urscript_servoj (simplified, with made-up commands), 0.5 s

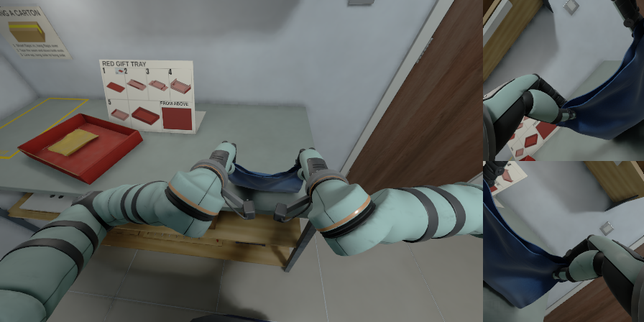R joints 76 49 -64 141 61 -130 135, 472 -77 978, 49 3 -87, 87 5 49, 0, tips 12 33 106, 19 42 105, 3 42 106. L joints 59 37 -45 142 58 -141 120, 465 82 986, 49 -2 -87, -87 4 -49, 0, tips 13 -30 106, 14 -43 105, 4 -41 107. Torso joints 192. Base. Head 8 36. Camera 178 12 1311, 67 11 -73, 13 -99 -3
right: servoj([1.3330, 0.8566, -1.1159, 2.4543, 1.0716, -2.2707, 2.3614])
right: rq_move(255)
right: set_thumb([0.012, 0.033, 0.106])
right: set_index([0.019, 0.042, 0.105])
right: set_middle([0.003, 0.042, 0.106])
left: servoj([1.0255, 0.6398, -0.7837, 2.4707, 1.0209, -2.4683, 2.0955])
left: rq_move(255)
left: set_thumb([0.013, -0.030, 0.106])
left: set_index([0.014, -0.043, 0.105])
left: set_middle([0.004, -0.041, 0.107])
set_torso([0.192])
set_base([0.000, 0.000, 0.0000])
set_head([0.1380, 0.6293])

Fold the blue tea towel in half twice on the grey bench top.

right: servoj([1.5392, 0.9127, -0.9573, 2.3913, 1.6033, -2.2855, 2.3693])
right: set_thumb([0.015, 0.057, 0.096])
right: set_index([0.016, 0.029, 0.099])
right: set_middle([0.004, 0.034, 0.102])
left: servoj([1.3317, 0.7241, -0.6880, 2.3969, 1.8519, -2.7891, 2.5347])
left: set_thumb([0.015, -0.054, 0.097])
left: set_index([0.016, -0.030, 0.100])
left: set_middle([0.004, -0.032, 0.101])
set_base([0.000, 0.000, -0.0002])
